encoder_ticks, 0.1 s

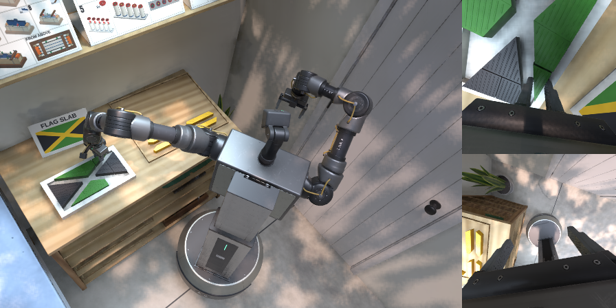R joints 139 3 -113 99 -62 45 -172, 456 -25 274, 0 0 -100, 0 -100 0, 110. L joints 45 137 -107 101 -35 22 45, -70 720 49, -1 0 -100, 27 96 0, 24. Torso joints 680. Base. Camera -751 62 1574, 54 5 -84, 35 -92 17
3628,2077,762,3169,1348,2563,86,110,2555,3611,828,3198,1648,2303,2554,24,680,0,0,2048

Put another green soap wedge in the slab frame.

3628,2077,762,3170,1348,2563,86,110,2559,3606,824,3192,1650,2302,2553,21,680,0,0,2048
